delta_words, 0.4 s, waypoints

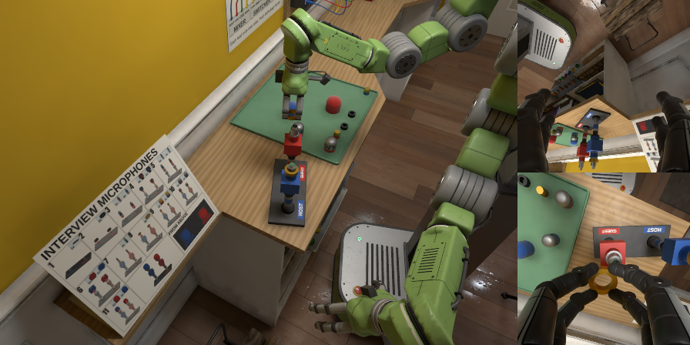R 99 693 823, 0 100 0, -11 0 -99, 11, tips 19 -13 146, 18 14 146, -18 13 146, -18 -16 146. L 192 767 295, -18 87 47, -94 0 -35, 126, tips 18 74 147, 18 -74 147, -18 -74 147, -18 74 147. Base. Camera 946, 0 76 65, 100 0 0

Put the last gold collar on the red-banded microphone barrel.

R right 10 down 21 near 20 tipaway 0 close 11t499509497i501481491m501484493r501519492 L right 0 tipaway 0 B500500500
